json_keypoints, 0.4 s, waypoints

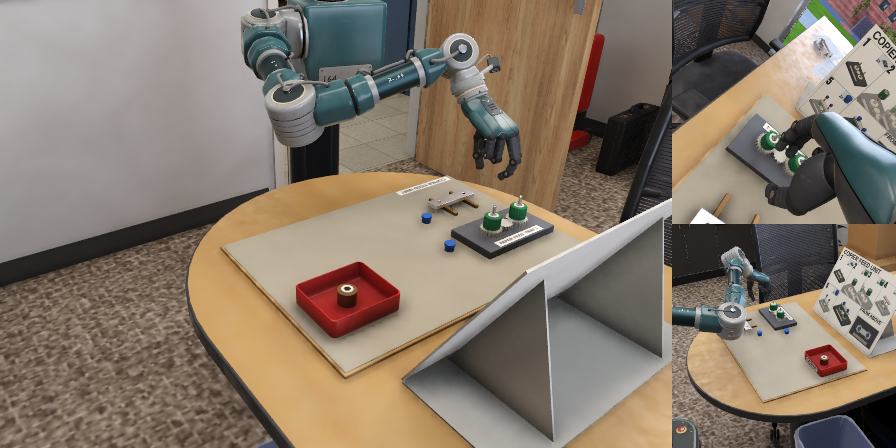R 525 175 120, 1 0 -100, 93 38 1, 41, tips 15 19 124, 24 75 126, 6 75 126, -10 41 66, -21 39 60. Base. Camera 1387 -448 566, -82 29 -49, 32 95 1
{"arm": {"points": [524.0, 174.6, 239.5, 496.9, 163.7, 119.2, 553.0, 186.5, 119.8], "thumb": [14.9, 19.2, 124.4], "index": [24.1, 74.7, 125.7], "middle": [5.8, 74.8, 125.5], "ring": [-10.1, 40.6, 65.7], "little": [-21.3, 38.8, 59.9]}, "base": [0.0, 0.0, 0.000]}

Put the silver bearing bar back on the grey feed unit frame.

{"arm": {"points": [460.2, 141.1, 206.6, 431.0, 133.0, 86.6, 489.2, 149.5, 86.6], "thumb": [14.9, 18.7, 124.4], "ring": [-10.2, 40.3, 65.3], "little": [-20.9, 38.7, 60.1]}, "base": [0.0, -0.1, 0.000]}
